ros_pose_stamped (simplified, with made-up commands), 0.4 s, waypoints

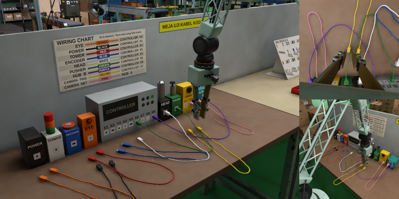R 62 -663 940, -1 -5 -100, 99 -17 0, 25. Base. Camera 1041 233 1540, -56 -74 -37, -79 61 -2
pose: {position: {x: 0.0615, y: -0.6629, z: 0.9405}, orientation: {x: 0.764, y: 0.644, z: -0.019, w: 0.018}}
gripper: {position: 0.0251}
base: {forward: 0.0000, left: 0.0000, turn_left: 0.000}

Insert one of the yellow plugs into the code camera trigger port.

pose: {position: {x: 0.0624, y: -0.6498, z: 0.9167}, orientation: {x: 0.774, y: 0.632, z: -0.019, w: 0.017}}
gripper: {position: 0.0002}
base: {forward: -0.0001, left: 0.0000, turn_left: 0.000}
